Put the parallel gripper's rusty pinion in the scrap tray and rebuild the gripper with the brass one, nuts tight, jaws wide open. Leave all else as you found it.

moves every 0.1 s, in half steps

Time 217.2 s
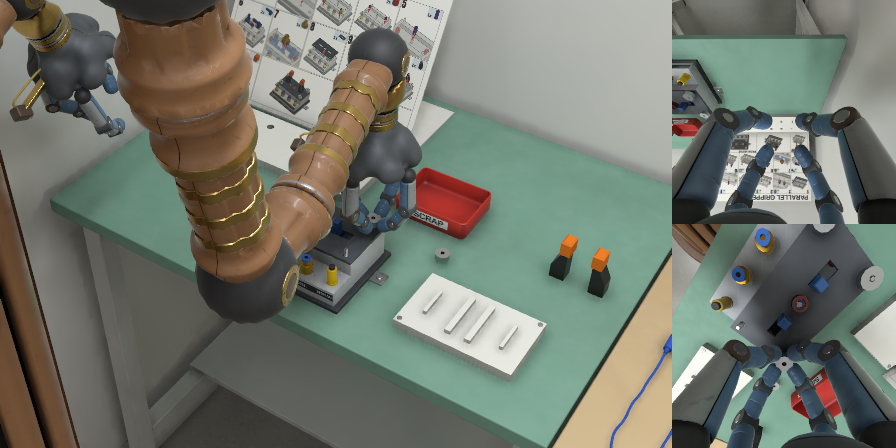C541 R515755544500600500553500585017t500482678i519500677m501519677r481500677e476692447 L417720569526588538406533488050t500535679i535500679m500465679r466500679e346679455

R500498498500406500500
R498500498500406500500
R498500498500404500500
R498498500500404500500e497498506
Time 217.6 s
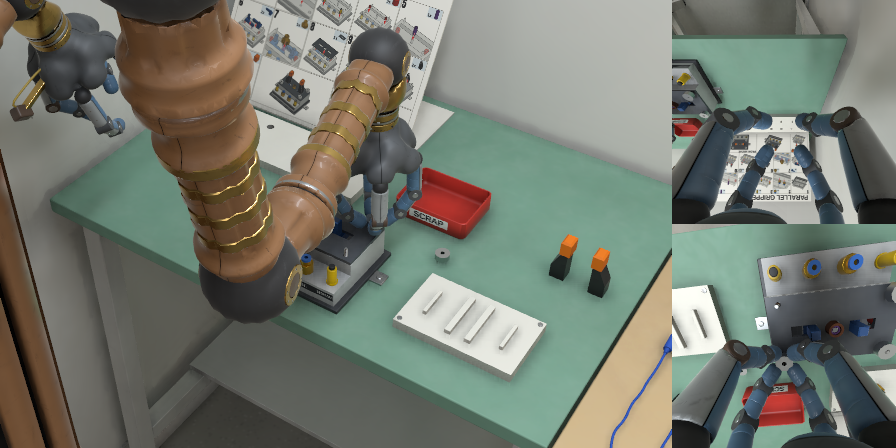C541 R515755544500600500483500599017t500482678i519500677m501519677r481500677e477692447 L417720570526588538406533488050t500535679i535500679m500465679r466500679e346679455

R498498498500404500500
R498498498500404500500
R498498498500404500500
R498498498500404500500
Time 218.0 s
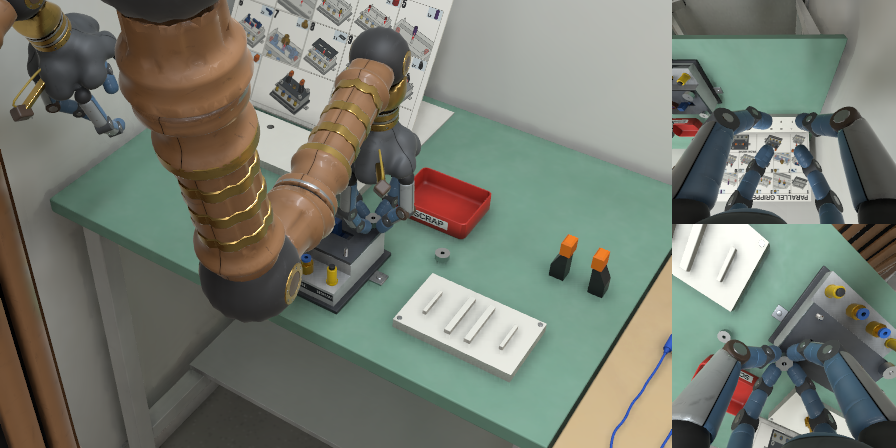C541 R515755544500600500427500569017t500482678i519500677m501519677r481500677e477692448 L417720570526588538406533488050t500535679i535500679m500465679r466500679e346678455

R498498498500404498500
R498498498500404498500
R498498498500404500500
R498498498500404500500
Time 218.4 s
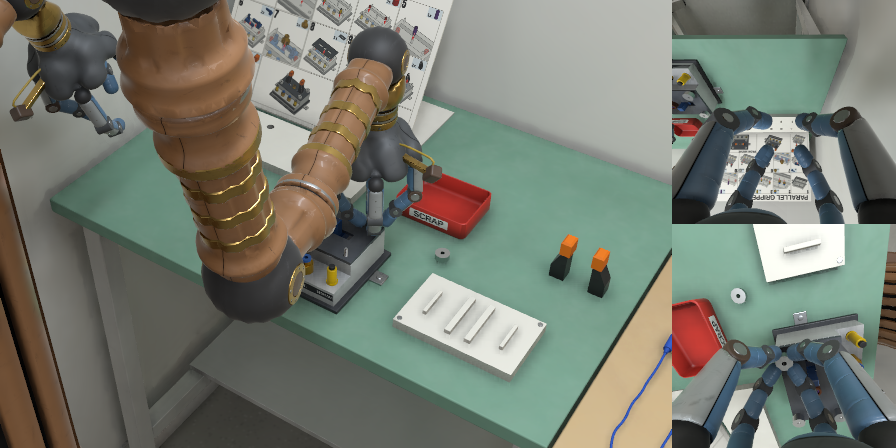C541 R515755544500600500400500501017t500482678i519500677m501519677r481500677e478692447 L417720570526588538406533488050t500535679i535500679m500465679r466500679e346678455

R500498498500404500500
R500500498500404500500
R500500498500410500500
R498498498500426498500m498485492r512500494
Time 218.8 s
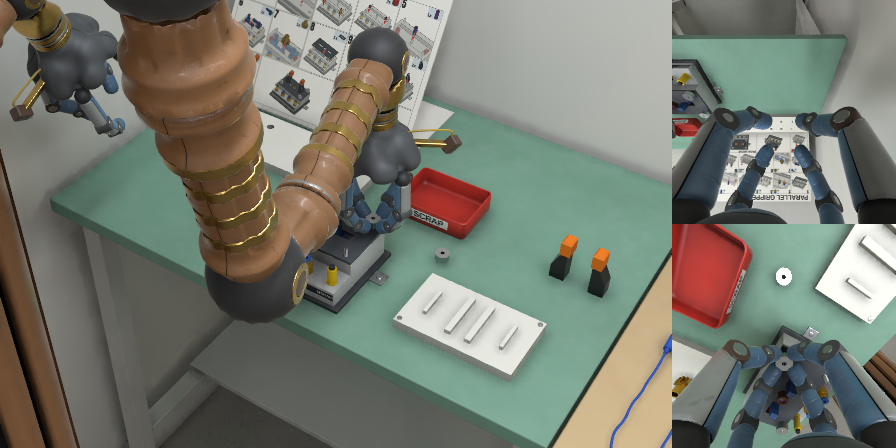C541 R515755544500600500429500430017t500482678i519500677m501519677r481500677e478691447 L417720570526588538406533488050t500535679i535500679m500465679r466500679e346678455

R498498498500448498500
R498496498500474500500
R500494498
R500494498t500509495i488498493m499488493r510501495
